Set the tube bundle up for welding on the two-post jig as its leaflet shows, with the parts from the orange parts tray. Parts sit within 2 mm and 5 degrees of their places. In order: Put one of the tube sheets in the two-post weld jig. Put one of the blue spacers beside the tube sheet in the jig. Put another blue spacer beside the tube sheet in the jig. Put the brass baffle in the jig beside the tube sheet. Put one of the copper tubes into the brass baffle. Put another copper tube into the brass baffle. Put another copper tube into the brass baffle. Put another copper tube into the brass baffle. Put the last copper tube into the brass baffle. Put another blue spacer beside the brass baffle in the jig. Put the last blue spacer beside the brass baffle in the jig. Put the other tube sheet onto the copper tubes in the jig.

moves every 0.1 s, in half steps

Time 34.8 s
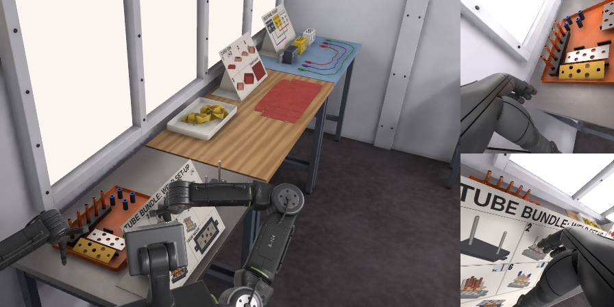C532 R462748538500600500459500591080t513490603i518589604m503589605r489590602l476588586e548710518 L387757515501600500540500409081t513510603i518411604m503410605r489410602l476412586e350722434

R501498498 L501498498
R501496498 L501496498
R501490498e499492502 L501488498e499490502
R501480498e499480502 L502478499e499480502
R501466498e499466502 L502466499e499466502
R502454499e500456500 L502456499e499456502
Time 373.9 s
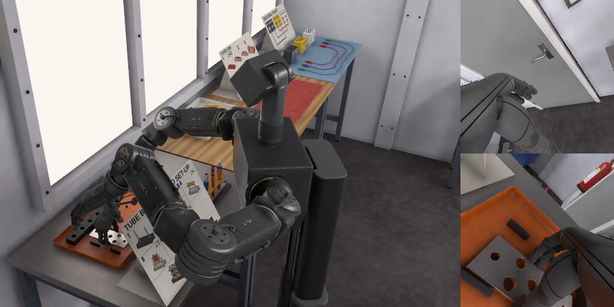C532 R405801579503600507460508409049t513494604i520555605m506556605r491535547l482535543e459704620 L429694477500600501599500511081t513510603i518411604m503410605r489410602l476412586e495660417

R502502496521500491500e476484463
R500502494524500491500
R502500496526500489500t500509501i500496499m499496499r500501499
R501498499524500491500t499505500i500497500
R500498500521500491500i500497500m500498500e481488460
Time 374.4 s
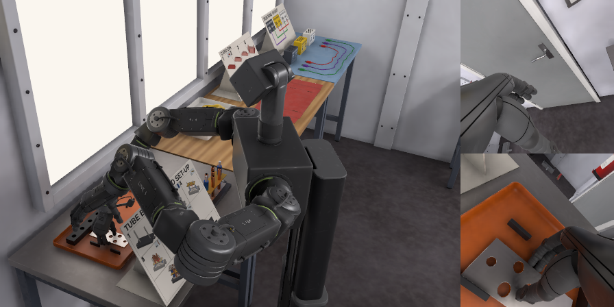C532 R405801577510597522461524411028t513509606i519550604m505551603r492536547l482535543e454700612 L429694476500600501599500511081t513510603i518411604m503410605r489410602l476412586e495660416

R501496501520500492500m500498500
R503498506516500493500t500499499
R505498511511500495500t500507498i499488500m500488500r500500501l500500501e497502491
R509500516r500499502l500499502
R511500520
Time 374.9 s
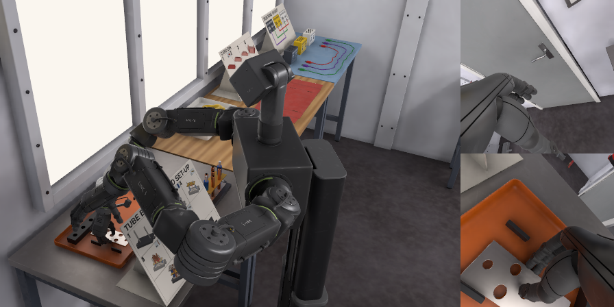C532 R405801578514594531462534414020t513514605i520546606m506546605r492536547l482535543e452698609 L429694476500600501599500511081t513510603i518411604m503410605r489410602l476412586e495660416

R511500520t500506499i499491497m499491498r500499502l500499502e508506517
R509498519t500505499i499493497m499493498
R509498516r500500501e509510519
R510500513
Rt500502500m500495498
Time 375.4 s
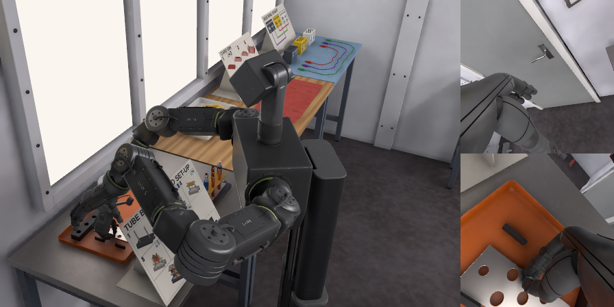C532 R407801581514594532462535414002t513522603i518534602m505538605r492535550l482534545e454699612 L429694476500600501599500511081t513510603i518411604m503410605r489410602l476412586e495660417

Rt500503500m500495497r500501499l501501499
R504498504t500504499i500499500m499494497
Rt500504499r500501498
Rl500500499
Rr500500498l500500499
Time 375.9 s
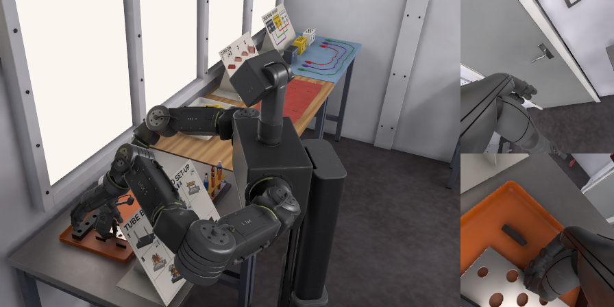C532 R407801582514594532462535414000t513525603i519534603m504537605r492536549l482535544e454699613 L429694476500600501599500511081t513510603i518411604m503410605r489410602l476412586e495660417

R500496503i500501500m500497498r500500499
R501488501t500500501i502508503m501505500r500499502l500500501e503500506
R500482503497500503500t500501502i502514503m501512501r500499503l501499505
R501478504491500505500t500495502i502521503m501522502r500498507l500499504
R501480513484498507500t500501501i500509500m501512501r500499505e523510542
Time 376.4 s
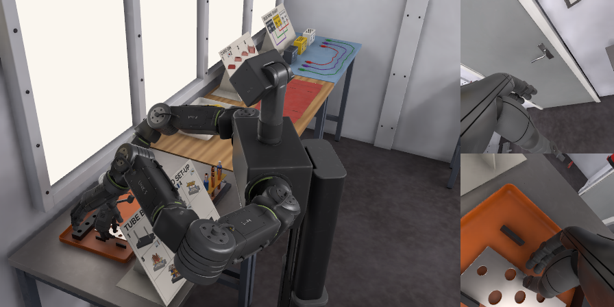C532 R407799582513595530462532413014t513523605i520549605m505552606r492534552l482534547e455698615 L429694477500600501599500511081t513510603i518411604m503410605r489410602l476412586e495660417

R501486527480498508500t500496500i500513500m500510500l500500501
R500492538477498511500t500492500i500513500m500510499r500500502l500500501
R502498545477498511500t500486499i500518500m500515499
R500500547474498511500t500482500i500519500m500517500l500500501
R502500545473498512500t500483500i500517500m500516500l500499502
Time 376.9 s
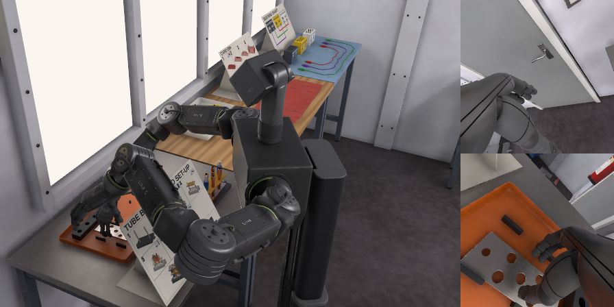C532 R406798589507599514462516409050t513509605i520571605m505571605r492534555l482534549e462703625 L429694477500600501599500511081t513510603i518411604m503410605r489410602l476412586e495660417

R500504538471498513500i500511500
R504512527471500513500
R504518518477500511500
R504518510
R501514501
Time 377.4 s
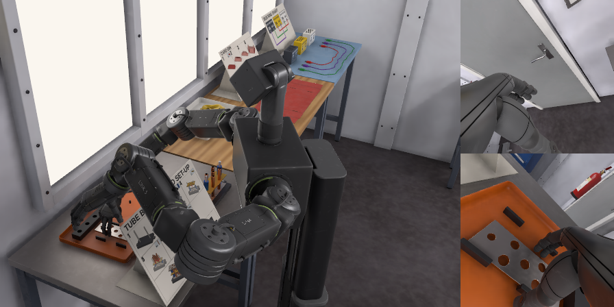C532 R406801593500600499462499408066t512500605i520579605m505579605r492534555l482533550e469711630 L429694477500600501599500511081t513510603i518411604m503410605r489410602l476412586e495660417

R499508493
R496502484
R494498476
R491498470
R488498467
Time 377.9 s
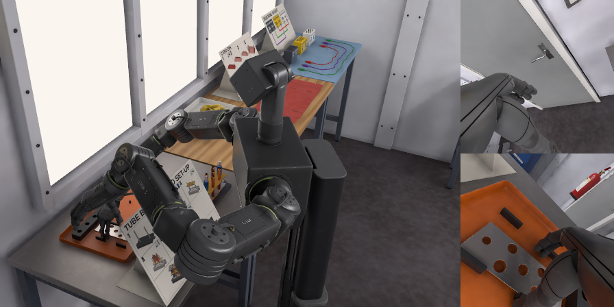C532 R405801590499600498462498408069t512496604i520579605m505578605r492534555l482533550e468712628 L429694477500600500599500511081t513510603i518411604m503410605r489410602l476412586e495660417

R487498463t500504500
R487498463
R487496460t500506501
R487496463
R488496467t500506501m500501500
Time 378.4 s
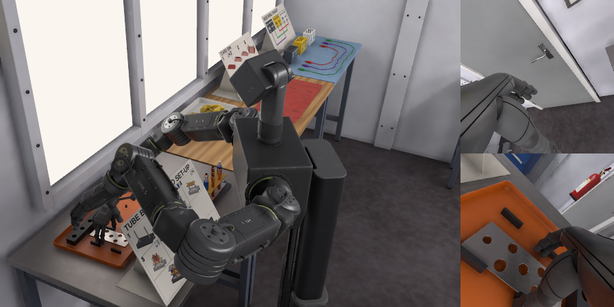C532 R402801583499600498462498408068t513497604i520579605m505578605r492534555l482533550e465713624 L429694477500600500599500511081t513510603i518411604m503410605r489410602l476412586e495660417

R492496474
Rt500507501
R499498490
hold
Rt500507500
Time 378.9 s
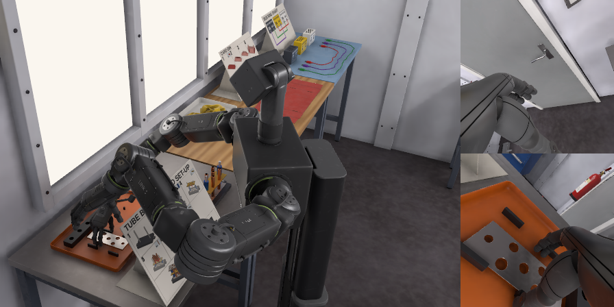C532 R401801581499600499462498408067t513499604i520579605m505579605r492534555l482533550e464713622 L429694477500600500599500511081t513510603i518411604m503410605r489410602l476412586e495660417

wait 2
R509496497499502501500t500504501i500502500m500502500
R516496496499504501500
R523496492496504501500t500501501i500504500m500503500
R524498485496502501500
R519500482t501500501
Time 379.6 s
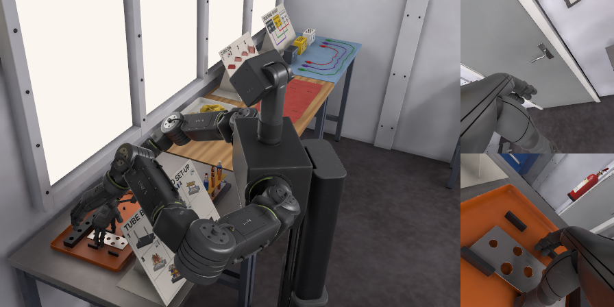C532 R403801580499600497460497408070t512499605i520583605m505582605r492534555l482533550e465713625 L429694477500600501599500511081t513510603i518411604m503410605r489410602l476412586e495660417

R510502482t501499500
R503504483499500501500t500497500
R499504484t500497499
R497502489
R497502491t501501500
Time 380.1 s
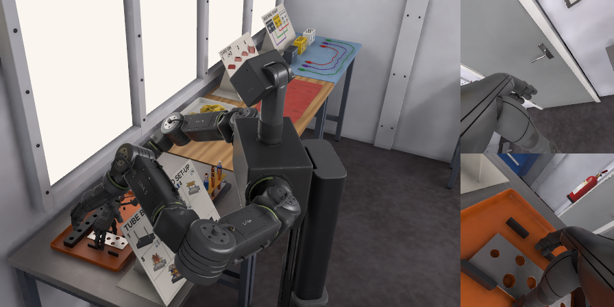C532 R404802577498600496460496408077t512493604i520583605m505582605r492534555l482533550e465713624 L429694477500600501599500511081t513510603i518411604m503410605r489410602l476412586e495660417

R499502493
Rt501504501
Rt501506501
Rt502507502m500501500
Rt502508502
Rt502509502
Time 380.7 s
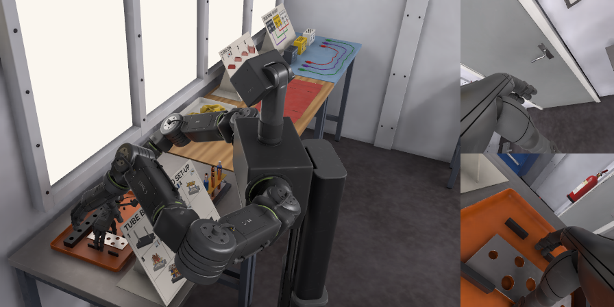C532 R404802576498600496460496408079t512491603i520583605m505583605r492534555l482533550e465713623 L429694477500600500599500511081t513510603i518411604m503410605r489410602l476412586e495660417

Rt502510502
Rt502511502
Rt502511502
R501502499497500500500
R501502499496500501500t501511502
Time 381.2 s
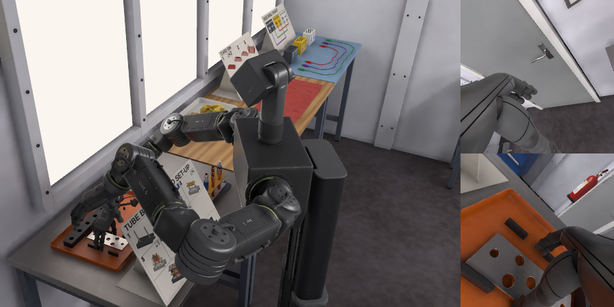C532 R404802576498600496460496408077t513493604i520583605m506583605r492534555l482533550e465713623 L429694477500600501599500511081t513510603i518411604m503410605r489410602l476412586e495660417

Rt501512502
R503502497496500501500
Rt501512502
Rt501512502
Rt501512502
Rt501513502
Rt501508501i500498500m500498500
Rt500502501i500492500m500492500
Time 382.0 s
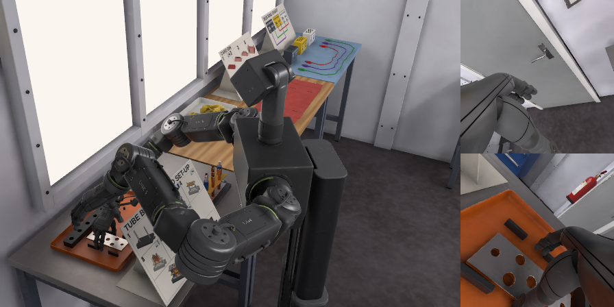C532 R404802576498600495461495408075t513495604i520583605m506583605r492534555l482533550e465713623 L429694477500600501599500511081t513510603i518411604m503410605r489410602l476412586e495660417

Rt500501500i500488500m500488500
Rt500501500i500489500m500488500
Rt500501500i500489500m500488500
Ri500488500m500488500
Ri500488500m500488500
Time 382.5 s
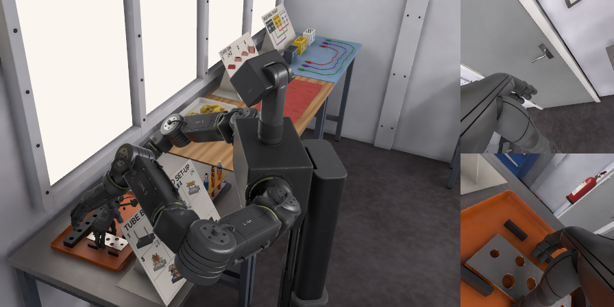C532 R403802576498600495461495408062t512493604i520567606m506568605r492534555l482533550e465714623 L429694476500600501599500511081t513510603i518411604m503410605r489410602l476412586e495660417

Ri500487500m500488500
Rt500506501i500499499m499500499
R504502502499500501500t500513502i499499499m499500499r500500499l500500499
Rt501521502i499497498m499498497r500500497l501500498
Rt501523502i499495498m500495498
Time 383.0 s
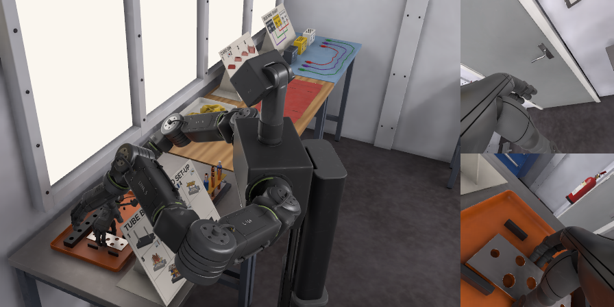C532 R404802576498600495460495408051t512495604i520558605m505558604r492534554l482533549e465713623 L429694477500600501599500511081t513510603i518411604m503410605r489410602l476412586e495660417

R501504499t501522501i499493498m500494498l501501498
Rm500495499r500500498l501500498
Ri500495500r500500498l500500498
Rt501520501i500496500r500500498l500500498
Rr500500498l500500498
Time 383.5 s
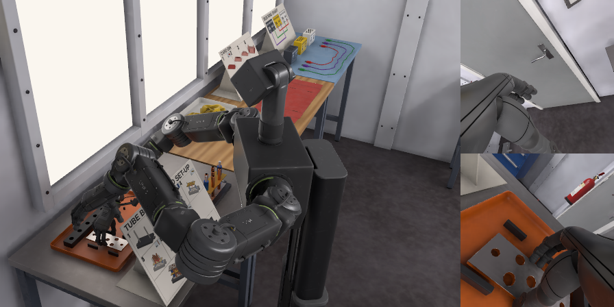C532 R404801576497600494460493408046t513498605i519556604m505558604r492533551l483533546e465714624 L429694477500600501599500511081t513510603i518411604m503410605r489410602l476412586e495660417

Rt501518501
R503504500t500508501i500498500m500498500
R501500499t500499500i500501500m500501500r500500501l500500501
R501498499
R501496499t500501500
R501496499t500501500m500501500
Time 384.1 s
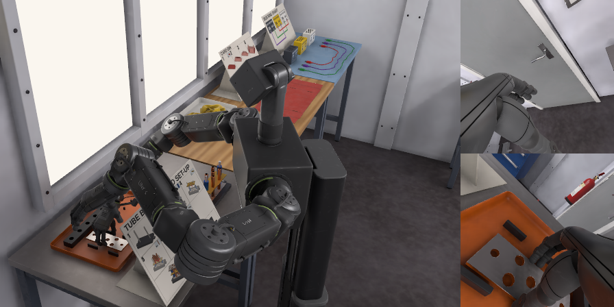C532 R403801576497600494461494408049t513495604i519556604m505558604r492533551l482533546e465714624 L429694477500600501599500511081t513510603i518411604m503410605r489410602l476412586e495660417

R503494497t500499500i500504500m500503500
R503498497t500494499i500513501m500512501r500500501l500500501
R501502499t500493498i500524501m500523501r500500502l500500502
R501506499t500495499i500523501m500522501l500500503
R500506497t500499500m500515500r500500502
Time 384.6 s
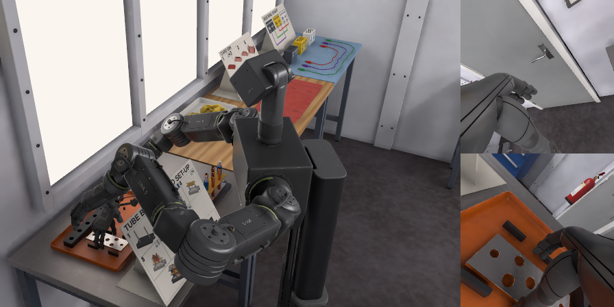C532 R403801576497600494461494408076t513489603i520578606m505578605r492533553l482533548e465714623 L429694477500600501599500511081t513510603i518411604m503410605r489410602l476412586e495660417

Ri500507500
Rm500503500r499500502l500500501
R501500499t500503501m500501500
Rt500506502i500497500m500498500
Rr500501498l500500498
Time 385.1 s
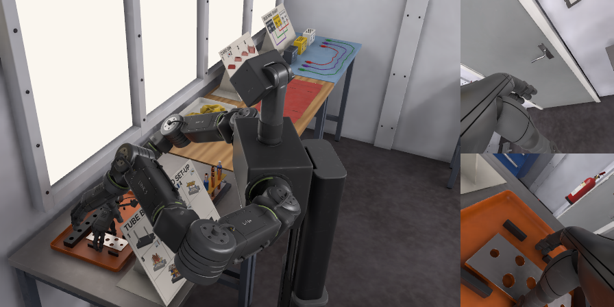C532 R403802575498600495460494408080t513489603i519583606m505584605r491533555l482533550e465714623 L429694477500600501599500511081t513510603i518411604m503410605r489410602l476412586e495660417

R501500499500500500500
Ri500499500m500497500
Rt500505501i500498500m500496500r500501498l501501498
R503500500
hold
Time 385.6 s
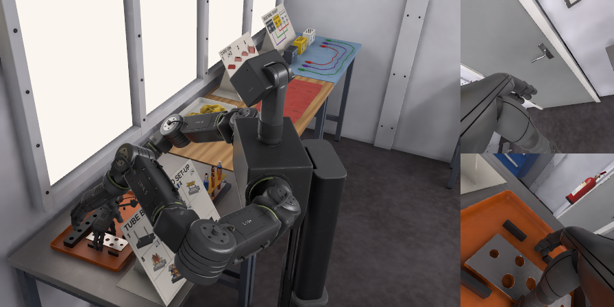C532 R403802575498600495461494408076t512492604i519580606m506581605r492535551l482534546e465714623 L429694477500600501599500511081t513510603i518411604m503410605r489410602l476412586e495660417

Rt500507502i500498500m500496500
Ri500498500m500496500
Ri500498500
hold
Rm499498500
hold
R504498499i500499500
hold
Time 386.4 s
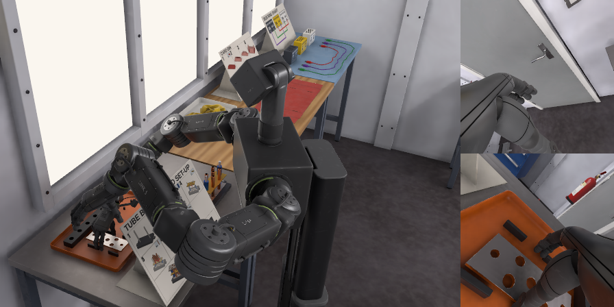C532 R403802575498600495461495408072t512493604i519577606m506578605r492535551l482534546e465714623 L429694477500600501599500511081t513510603i518411604m503410605r489410602l476412586e495660417

hold
Rt501506501
hold
Rm500499500
Ri500499500m500498500
Rt501505501
hold
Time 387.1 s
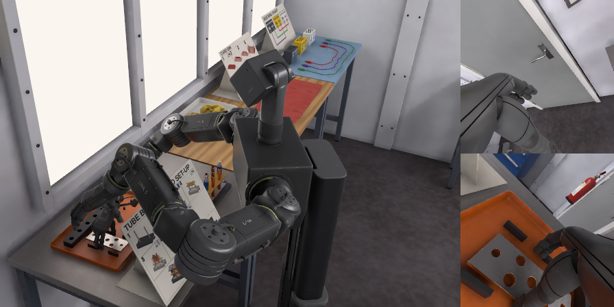C532 R403801575498600495461494408069t512495604i519576606m506576605r492535551l482534546e465713623 L429694477500600501599500511081t513510603i518411604m503410605r489410602l476412586e495660417

Rt501506501i500499500
hold
Rm500499500
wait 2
R501502499501500499500t501507501i500498500m500498500
R501502499504500499500t501510501i500497500m500497500r500500498l500500499
Rl500500498
Rt501511501i500497500m500497500
Rt501511501i500497500m500497500r500501498l500500498
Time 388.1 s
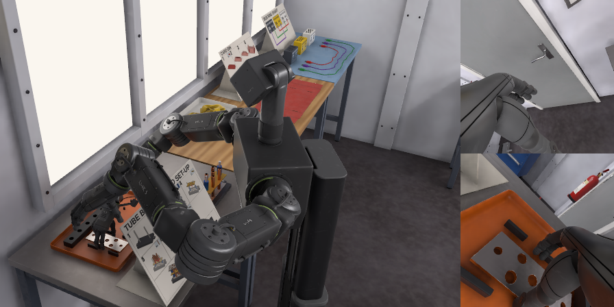C532 R404802576499600497461497408061t512499605i519572606m506572605r492535550l482534545e464713623 L429694477500600501599500511081t513510603i518411604m503410605r489410602l476412586e495660417

hold
Rt500510501i500498500m499497500r500501498l500501499
Rt500510500i500498500l500501499
Rm500498500
Rt500510500i500498500m500498500
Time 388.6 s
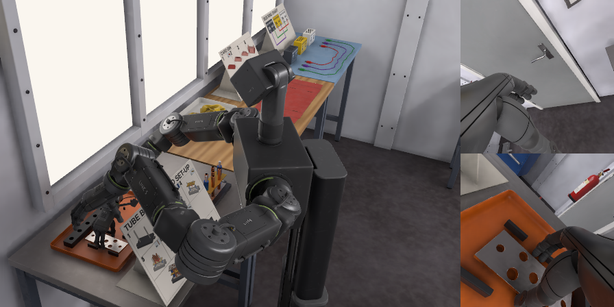C532 R404801576499600497461497408053t512503605i519569606m505569605r492536547l482535543e464712623 L429694477500600501599500511081t513510603i518411604m503410605r489410602l476412586e495660417

Rt501510500i500497500m500497500
Rt500510500i500497500m500496500
Ri500497499m500497499
Ri500497499m500497499
Rt500510499
hold
Rt500511500i500497500
R504502502t501512500i500496500m500497500
R504502504
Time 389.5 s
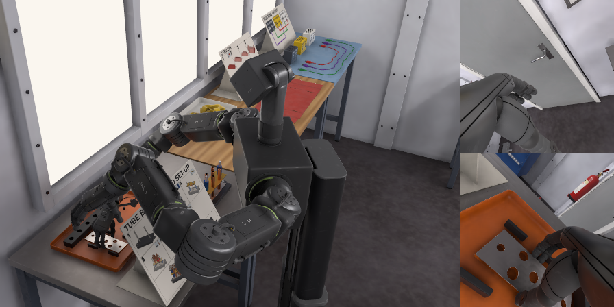C532 R403801576499600497460497408050t513504604i519567605m505566605r492536547l482535543e464713623 L429694477500600501599500511081t513510603i518411604m503410605r489410602l476412586e495660417

R508502509499498501500m500496500
R510502513t500510500
R511502517500496500500
R512502519500496500500
R511502517t501507500i500494500r500500501l500500501
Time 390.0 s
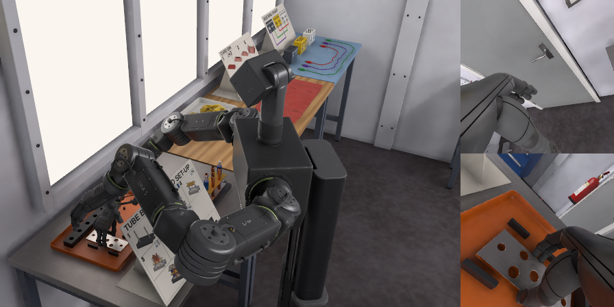C532 R405801578498600496462496407048t512507605i520568605m506568605r492536547l482535543e465713624 L429694476500600501599500511081t513510603i518411604m503410605r489410602l476412586e495660417

R508502514500498500500
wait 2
Rt500508499l501499501
Rt500509500i500495500m500493499
Rr500500499l501500500
Rt500509499i500494499m500492498l500501499
R503504503t500504500i500497500m500496500l500500499
R504498502t500500499i499500500m500499500r500500501l500500501
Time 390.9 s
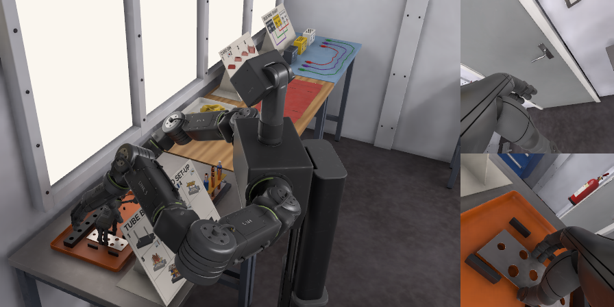C532 R405801579498600496463495407045t513509605i520566605m506567605r492536548l482535543e466713625 L429694476500600501599500511081t513510603i518411604m503410605r489410602l476412586e495660417

R504494507504500499500t500499500i500501500m500501500r500500501l500499501
R504494513506504497500t500498500i500502500m500502500
R502496514510506496500t500497500i500503500m500502500
R501498507510504496500t500497500i500503500m500502500
R503502503509502497500t500492500i500510500m500509500r500500502l500500501
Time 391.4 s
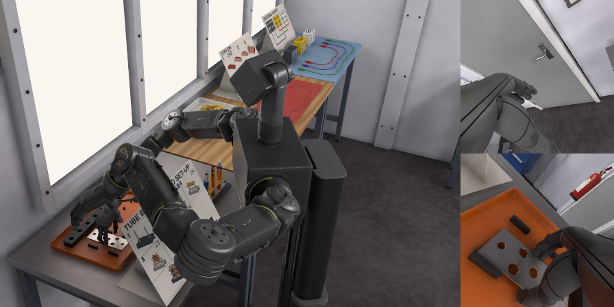C532 R405800580500600500461500408052t513506604i520570606m506572606r492536549l482534544e465710626 L429694477500600501599500511081t513510603i518411604m503410605r489410602l476412586e495660417

R503506503t500490500i500515499m499513499r500500503l500499503
R504508504t500492500i500516499m499514499r500498505
R504506507501500499500i500508499m499507499l500500503
R505500509i500499500m500499500
R508498509r500500502l501500503
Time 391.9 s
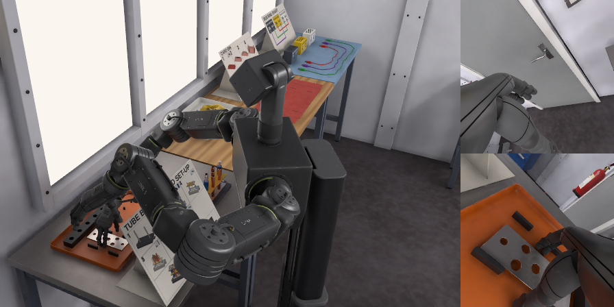C532 R406801582501600502461502408076t513497604i520585605m505585605r492534554l481533548e465710625 L429694477500600501599500511081t513510603i518411604m503410605r489410602l476412586e495660417

R507498504499500501500i500497501m500496501
R504498496494500503500i500498500
R500498489490500504500
R496498482489500505500m500498500
R494500479
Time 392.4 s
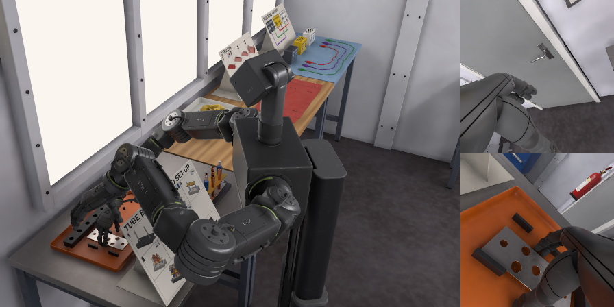C532 R406801581499600498461498408072t513497604i520581605m505581605r492534555l482533550e466711626 L429694477500600501599500511081t513510603i518411604m503410605r489410602l476412586e495660417

R494502479494500503500m501500500
R493502481m500501500
R496502484t500501500m500501500
R496502487499500501500
R499502490t500503501
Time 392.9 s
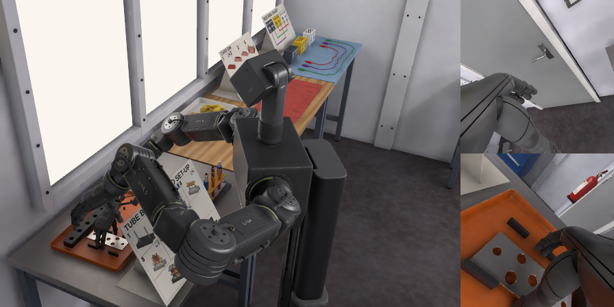C532 R404802577498600496461496408075t512494604i520581605m505581605r492534555l482533550e465713624 L429694477500600501599500511081t513510603i518411604m503410605r489410602l476412586e495660417

Rt500505501
R502502496
Rt501507501
Rt501508501
Rt501509501
Rt501509502
Rt501509502
Rt501509502
Rt501510501
R502504496
Rt501511501
Rt501511502
Rt501512502
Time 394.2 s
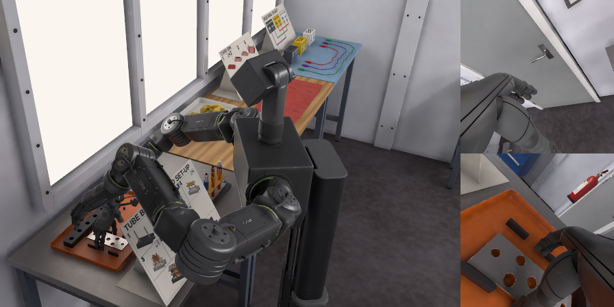C532 R404802576498600496461496408074t512494604i520581605m505582605r492534555l482533550e465713623 L429694477500600501599500511081t513510603i518411604m503410605r489410602l476412586e495660417

hold
Rt501513502
hold
Rt501514502
Rt500505501i500494500m500495500
Rt500502500
Ri500494500
Ri500494500m500495500
Rt500503501i500494500m500495500
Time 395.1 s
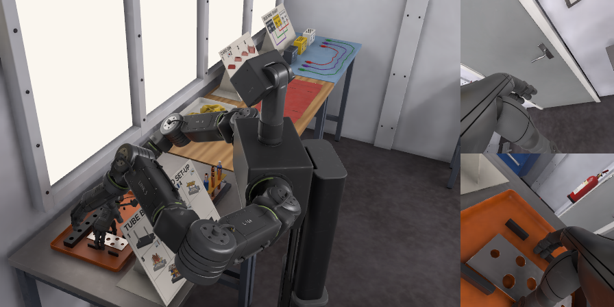C532 R404802576498600496461496408069t512493603i520574605m505576605r492534555l482533550e465713623 L429694476500600501599500511081t513510603i518411604m503410605r489410602l476412586e495660417

R503502500i500494500m500495500
Ri500495500m500495500
Ri500495500m500495500
Ri500495500m500495500
Ri500495500m500495500
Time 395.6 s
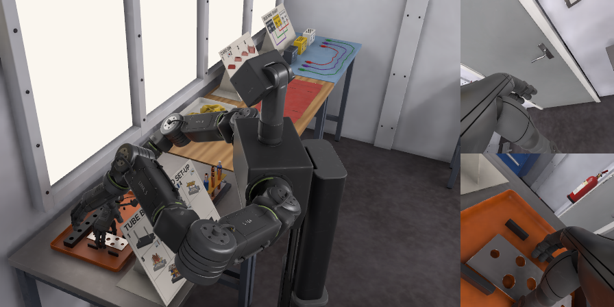C532 R404802576498600496461496408061t512493604i520565605m505568605r492534555l482533550e465713623 L429694476500600501599500511081t513510603i518411604m503410605r489410602l476412586e495660417

Ri500495500m500495500
Ri500496500m500495500
Ri500496500m500495500
Ri500496500m500495500
Ri500496500m500495500
